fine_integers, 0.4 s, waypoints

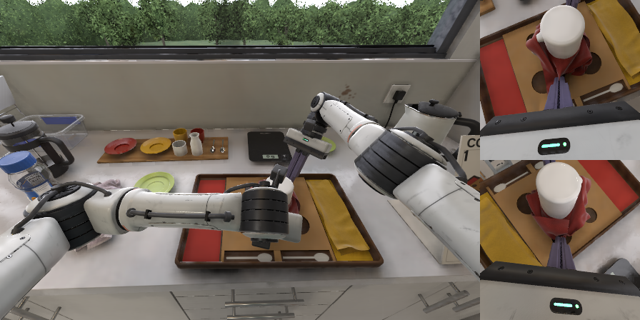R 574 -182 29, -32 35 -88, 74 68 1, 2. L 418 -82 32, 45 -15 -88, -30 -96 1, 2. Base. Head -3 39. Camera 154 -3 472, 78 -4 -63, -5 -100 0
57436,-18223,2898,-10770,-24518,-2794,155,41849,-8185,3155,29397,-4419,7335,195,0,0,0,-531,6802

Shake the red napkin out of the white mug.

58235,-19519,2220,-11124,-24855,-2482,0,40400,-7438,2221,29680,-4530,6750,0,-2,3,4,-537,6804
